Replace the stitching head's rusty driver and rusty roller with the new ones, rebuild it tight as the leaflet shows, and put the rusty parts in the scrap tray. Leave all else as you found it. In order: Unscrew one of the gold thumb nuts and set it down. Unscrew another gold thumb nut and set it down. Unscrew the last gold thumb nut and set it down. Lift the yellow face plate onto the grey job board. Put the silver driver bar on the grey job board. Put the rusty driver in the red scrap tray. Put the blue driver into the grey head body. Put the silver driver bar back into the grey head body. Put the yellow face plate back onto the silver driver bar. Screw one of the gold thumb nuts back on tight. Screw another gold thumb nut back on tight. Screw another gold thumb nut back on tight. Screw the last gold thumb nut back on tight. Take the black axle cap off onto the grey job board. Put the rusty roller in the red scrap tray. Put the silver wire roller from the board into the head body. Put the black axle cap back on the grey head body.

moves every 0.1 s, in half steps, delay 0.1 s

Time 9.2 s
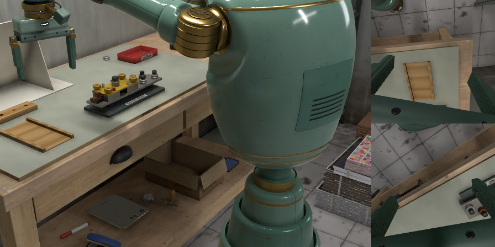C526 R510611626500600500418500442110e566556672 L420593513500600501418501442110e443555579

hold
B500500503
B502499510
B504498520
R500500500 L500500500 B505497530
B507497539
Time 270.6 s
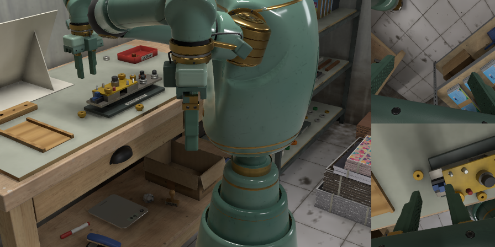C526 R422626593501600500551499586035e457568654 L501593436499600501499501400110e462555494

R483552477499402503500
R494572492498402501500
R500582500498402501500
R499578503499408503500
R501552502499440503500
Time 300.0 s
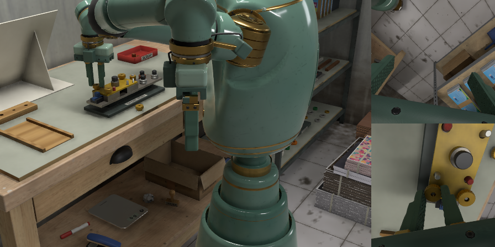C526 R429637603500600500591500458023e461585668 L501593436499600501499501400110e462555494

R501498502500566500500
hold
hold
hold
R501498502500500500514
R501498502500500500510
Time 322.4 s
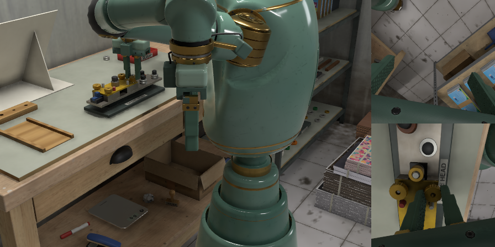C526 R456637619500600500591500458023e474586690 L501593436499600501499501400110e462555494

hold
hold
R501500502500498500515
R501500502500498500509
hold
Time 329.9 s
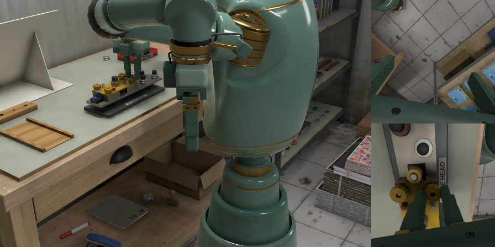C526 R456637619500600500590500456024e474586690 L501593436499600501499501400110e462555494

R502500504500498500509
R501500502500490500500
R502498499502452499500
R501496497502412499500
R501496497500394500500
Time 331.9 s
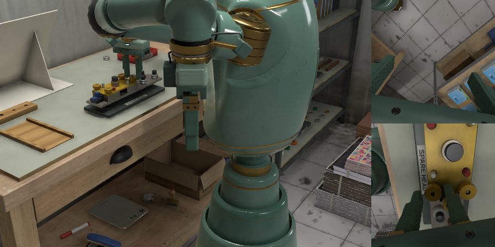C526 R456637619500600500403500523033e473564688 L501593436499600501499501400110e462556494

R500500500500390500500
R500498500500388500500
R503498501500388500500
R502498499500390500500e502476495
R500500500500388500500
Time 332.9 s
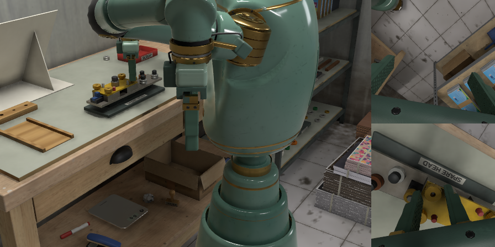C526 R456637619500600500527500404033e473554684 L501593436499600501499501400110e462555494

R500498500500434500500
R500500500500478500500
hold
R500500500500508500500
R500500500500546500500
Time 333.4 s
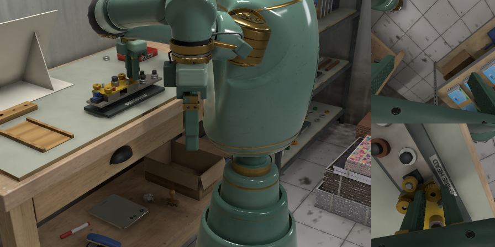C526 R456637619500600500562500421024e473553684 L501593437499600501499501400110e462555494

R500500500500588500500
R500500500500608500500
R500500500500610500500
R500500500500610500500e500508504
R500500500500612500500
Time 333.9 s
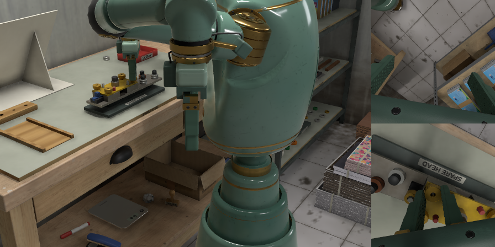C526 R456637619500600500482500402024e473557685 L501593437499600501499501400110e462555494

R500500500500612500500
R501500502500612500500
R501500502500612500500
R501500502500612500500
R501500502500610500500
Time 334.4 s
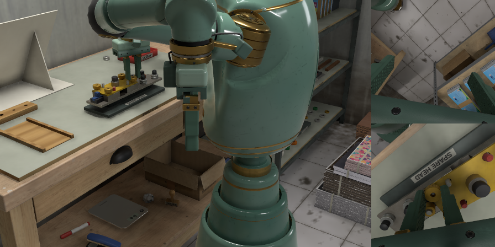C526 R456637619500600500406500466023e473561687 L501593436499600501499501400110e462555494

R501500502500612500500
R501500502500610500500
R501500502500610500500
R501500502500612500500
R501500502500612500500
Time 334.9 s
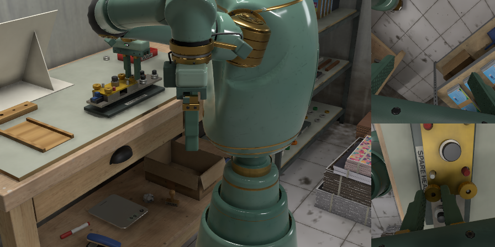C526 R456637619500600500423500564023e473567688 L501593436499600501499501400110e462555494

R501500502500610500500
R501500502500610500500
R501500502500610500500
R501500502500610500500
R501500502500612500500
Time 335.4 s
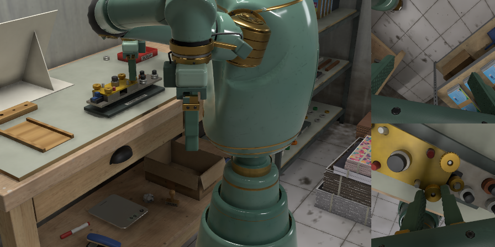C526 R456637619500600500516500599023e473574689 L501593436499600501499501400110e462555494

R501500502500612500500
R499502503500612500500e502518504
R499502503500610500500
R501502502500610500500
R502500504500610500500
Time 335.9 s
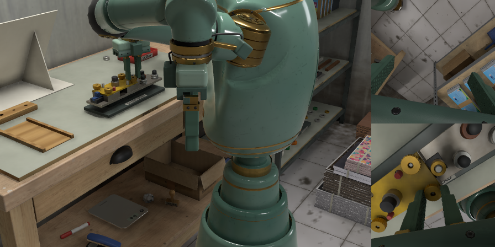C526 R456637619500600500593500536023e473580690 L502593436499600501499501400110e462555494

R502502504500612500500
R502502504500604500500
R502502504500566500500
hold
hold
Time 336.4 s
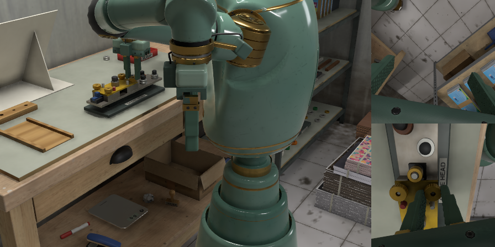C526 R456637619499600500590500457023e474585690 L501593436499600501499501400110e462555494

hold
R502502504502500499515
R502502504502500499510
R501500502
hold
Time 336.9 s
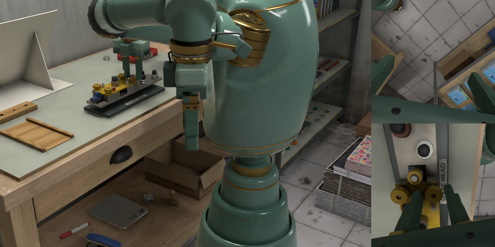C526 R456637620500600500590500457033e474585690 L501593437499600501499501400110e462555494

R502498499500478500500
R502496499500438500500
R500496500500412500500
R500498500500402500500
R500498500500402500500
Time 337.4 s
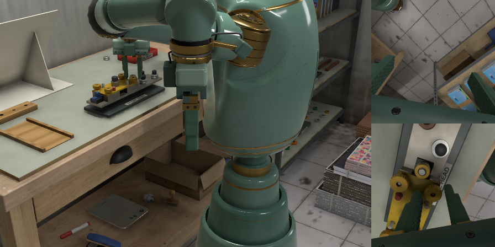C526 R456637619500600500599500513033e473581690 L501593437499600501499501400110e462555494

R502498499500402500500
R502500499500402500500
R500500500500402500500
R500498500500404500500e500472500
R500498500500402500500
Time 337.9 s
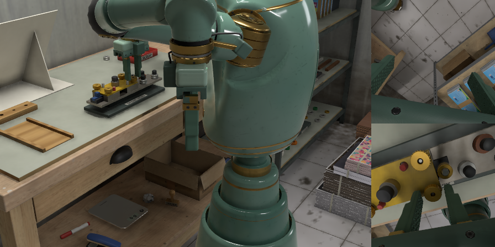C526 R456637619500600500550500586033e473575690 L501593437499600501499501400110e462555494

R502498499500402500500
R503500501500404500500
R501500502500404500500
R500502500500402500500
R500502500500402500500
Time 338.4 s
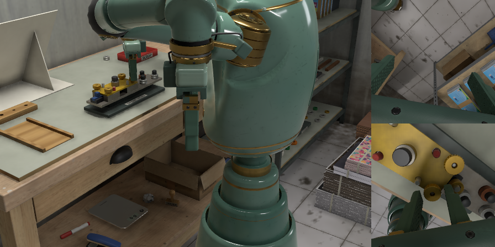C526 R456637619500600500462500593033e473570689 L501593437499600501499501400110e462555494

R502500499500402500500
R500498500500424500480
R500498500500464500500
hold
hold
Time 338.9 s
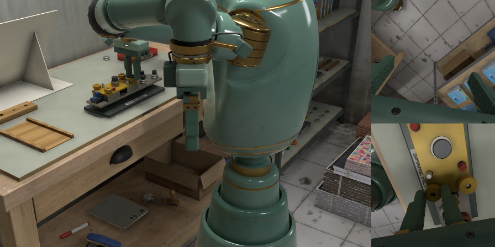C526 R456637619500600500421500561024e473567688 L501593437499600501499501400110e462555494

R500498500500522500500
R500498500500560500500
R500498500500588500500e501510502
R500498500498598501500
R500498500498598501500
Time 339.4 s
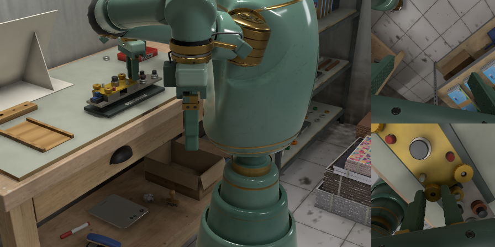C526 R456637619500600500466500594024e473570689 L501593436499600501499501400110e462555494

R501498502500598500500
R501498502500596500500
R501498502500598500500
R501498502500598500500
R501498502500598500500
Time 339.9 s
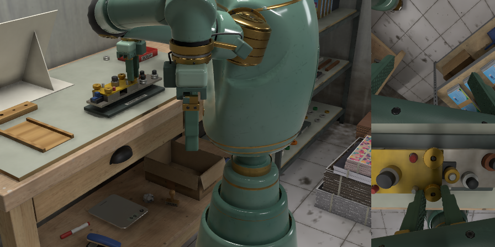C526 R456637619500600500554500584024e473576689 L501593436499600501499501400110e462555494

R501498502500598500500
R501498502500596500500
R501498502500598500500
R501498502500600500500e501516502
R501498502500600500500
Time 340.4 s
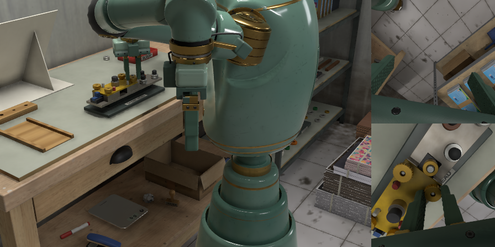C526 R456637619500600500600500508024e473582690 L501593436499600501499501400110e462555494

R502498504500598500500
R502498504500576500500
R500498500500538500500
hold
hold
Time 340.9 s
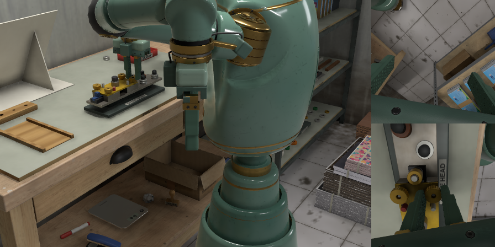C526 R456637620500600500591500458023e474585690 L501593437499600501499501400110e462555494

R500498500500502500515
R500498500500502500512
R502500499
hold
R501496502498496501500
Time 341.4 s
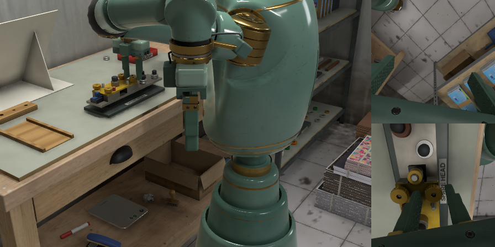C526 R456637619500600500590500457035e474585690 L501593437499600501499501400110e462555494

R503478512498474501500
R508462525500450500500
R509472538501430502500
R510492544501416502492
R511502546502412499500
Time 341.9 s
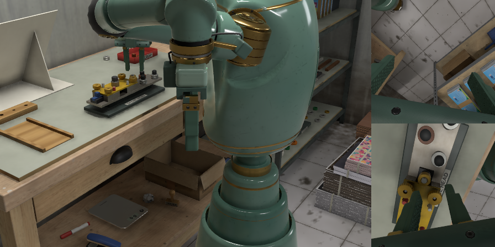C526 R458632627499600500600501505028e479579696 L501593436499600501499501400110e462555494

R511504546502410499500
R509504547500410500500
R509502547500410500500
R511504546500412500500
R512504543500416500500
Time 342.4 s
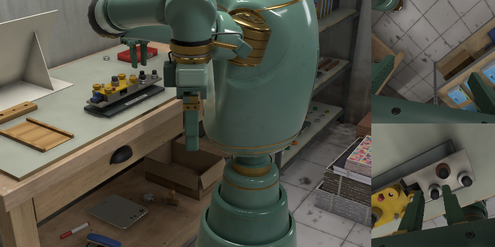C526 R460633639500600499562500578027e490575706 L501593437499600501499501400110e462555494

R507502530501444502500
R502500514503472501500
hold
hold
hold
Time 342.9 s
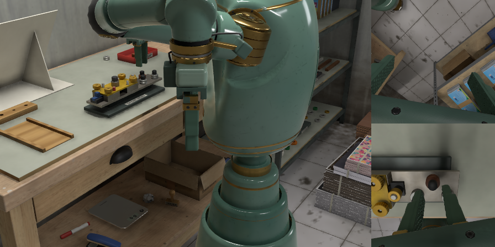C526 R461634643500600500539500592027e494574708 L501593436499600501499501400110e462555494

hold
R502514499
R500528500
R500534500e496508497
R500532500
R500522500
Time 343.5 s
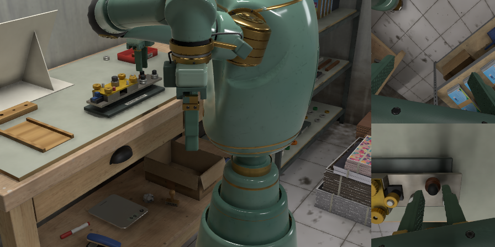C526 R461640643500600500539500592027e493576707 L501593437499600501499501400110e462555494

R502510499
hold
hold
R500498500500500500479
hold
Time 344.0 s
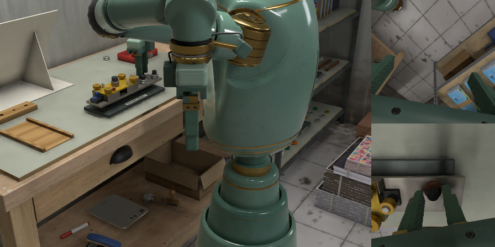C526 R461642643500600500539500592027e493577707 L501593437499600501499501400110e462555494

hold
hold
hold
hold
R500466500
R495440504
